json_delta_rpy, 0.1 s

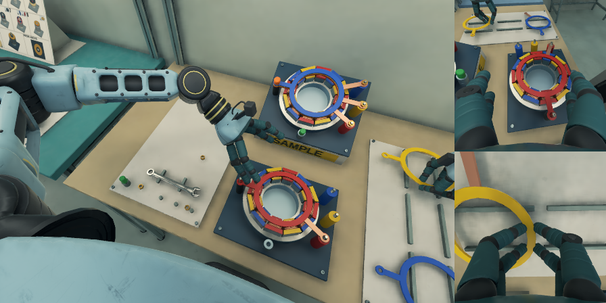R 547 -393 924, -1 0 -100, -100 1 1, 7, tips 18 -11 130, 19 11 131, -19 11 131, -19 -12 131. L 397 48 1031, -12 -81 -57, -99 15 0, 112, tips 18 66 131, 19 -66 131, -19 -66 131, -19 66 131. Base. Camera 120 26 1450, 51 21 -83, 38 -93 0

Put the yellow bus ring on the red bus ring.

{"right": {"position": {"x": -1.1, "y": 2.7, "z": 4.0}, "grip": 0.00}}
